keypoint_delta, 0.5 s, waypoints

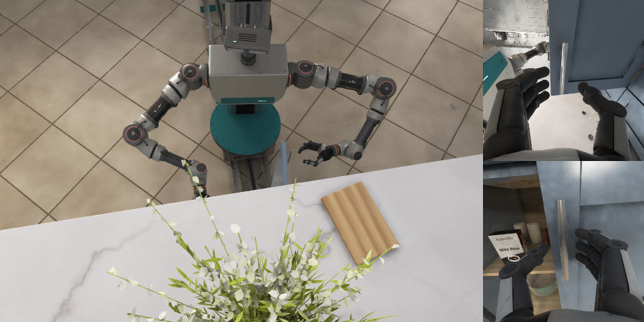R -154 1613 416, 17 0 -99, -99 -1 -17, 42, tips 0 -33 144, 23 27 146, 0 27 146, -23 27 146. L 319 1632 768, -96 -13 -23, 23 0 -97, 46, tips 0 33 145, 23 -30 146, 0 -31 147, -23 -31 147. Base. Camera 1790, 1 91 41, 100 -1 0

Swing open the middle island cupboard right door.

R500500500489500498510500501t500507501i500496500m500496500r500496500 L500499500501502496498502504t500501499i500500500m500501500r500500500 B499500500
